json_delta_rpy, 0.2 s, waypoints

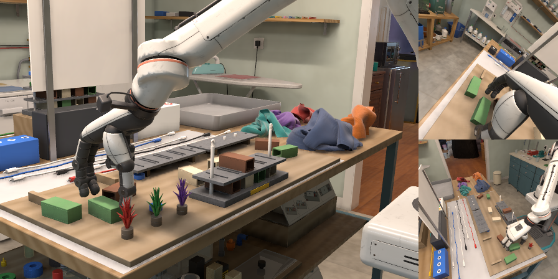R 621 383 910, 1 0 -100, 100 -7 1, 90, tips 21 11 176, 34 122 178, 9 122 178, -14 57 94, -30 55 85. Base. Camera -74 975 1233, 59 -78 -23, -79 -61 3

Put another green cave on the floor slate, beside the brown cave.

{"arm": {"position": {"x": 0.7, "y": 0.0, "z": -11.3}, "rotation": {"roll": 0.0, "pitch": 0.0, "yaw": -0.5}, "thumb": {"thumb_x": -0.1, "thumb_y": -0.5, "thumb_z": 0.0}, "index": {"index_x": 0.0, "index_y": 0.2, "index_z": 0.0}, "middle": {"middle_x": 0.0, "middle_y": 0.2, "middle_z": 0.0}, "ring": {"ring_x": -0.1, "ring_y": 0.1, "ring_z": 0.1}, "little": {"little_x": -0.2, "little_y": 0.8, "little_z": -0.4}}, "base": {"forward": -0.3, "left": 0.8, "turn_left": 0.0}}
